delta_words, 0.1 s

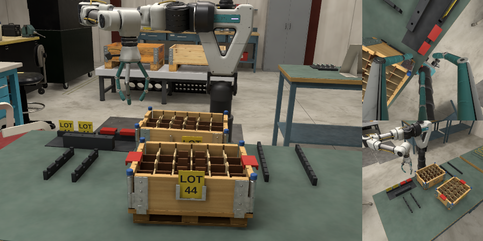R -185 335 1282, 1 100 0, 5 0 100, 64, tips 0 -39 200, 33 19 200, -34 19 199. Base. Camera 507, 1 31 95, 100 -2 0

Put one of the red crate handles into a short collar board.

R left 14 down 33 away 8 cw 4 tipleft 1 open 1t500501500i499500500m501499500 B500500500
